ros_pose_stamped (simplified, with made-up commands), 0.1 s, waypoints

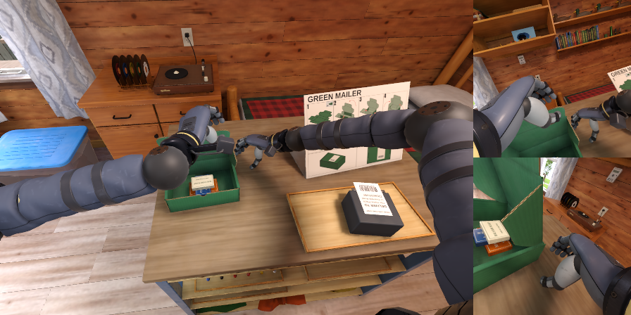R 648 -164 66, 8 35 -93, 83 49 25, 60, tips 15 9 124, 21 85 125, 3 85 125, -13 85 122, -28 87 109. L 556 -69 293, 48 -51 -71, -82 2 -57, 28, tips 15 -26 124, 21 -69 125, 4 -68 125, -12 -69 121, -28 -71 109. Base. Head -12 46. Camera 130 -17 631, 68 -15 -72, -22 -98 0
right_pose: {position: {x: 0.6478, y: -0.1639, z: 0.0657}, orientation: {x: -0.471, y: -0.863, z: -0.176, w: 0.052}}
right_gripper: {position: 0.0605}
right_thumb: {thumb_x: 0.0149, thumb_y: 0.0091, thumb_z: 0.1244}
right_index: {index_x: 0.0207, index_y: 0.0846, index_z: 0.1250}
right_middle: {middle_x: 0.0035, middle_y: 0.0847, middle_z: 0.1248}
right_ring: {ring_x: -0.0125, ring_y: 0.0848, ring_z: 0.1217}
right_little: {little_x: -0.0275, little_y: 0.0868, little_z: 0.1095}
left_pose: {position: {x: 0.5562, y: -0.0690, z: 0.2929}, orientation: {x: -0.589, y: 0.713, z: -0.379, w: 0.025}}
left_gripper: {position: 0.0279}
left_thumb: {thumb_x: 0.0146, thumb_y: -0.0256, thumb_z: 0.1244}
left_index: {index_x: 0.0209, index_y: -0.0687, index_z: 0.1250}
left_middle: {middle_x: 0.0041, middle_y: -0.0683, middle_z: 0.1249}
left_ring: {ring_x: -0.0123, ring_y: -0.0687, ring_z: 0.1214}
left_little: {little_x: -0.0278, little_y: -0.0710, little_z: 0.1092}
base: {forward: 0.0000, left: 0.0000, turn_left: 0.000}
head: {pan: -0.218, tilt: 0.803}

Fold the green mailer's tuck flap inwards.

right_pose: {position: {x: 0.6652, y: -0.1227, z: 0.0497}, orientation: {x: -0.476, y: -0.860, z: -0.177, w: 0.048}}
right_thumb: {thumb_x: 0.0147, thumb_y: 0.0092, thumb_z: 0.1243}
right_index: {index_x: 0.0207, index_y: 0.0847, index_z: 0.1249}
right_middle: {middle_x: 0.0035, middle_y: 0.0848, middle_z: 0.1249}
right_ring: {ring_x: -0.0125, ring_y: 0.0850, ring_z: 0.1211}
right_little: {little_x: -0.0277, little_y: 0.0860, little_z: 0.1090}
left_pose: {position: {x: 0.5707, y: -0.0681, z: 0.2909}, orientation: {x: -0.599, y: 0.713, z: -0.363, w: 0.006}}
left_thumb: {thumb_x: 0.0143, thumb_y: -0.0243, thumb_z: 0.1246}
left_index: {index_x: 0.0214, index_y: -0.0696, index_z: 0.1250}
left_middle: {middle_x: 0.0039, middle_y: -0.0676, middle_z: 0.1249}
left_ring: {ring_x: -0.0123, ring_y: -0.0689, ring_z: 0.1214}
base: {forward: -0.0001, left: 0.0000, turn_left: 0.000}
head: {pan: -0.229, tilt: 0.801}
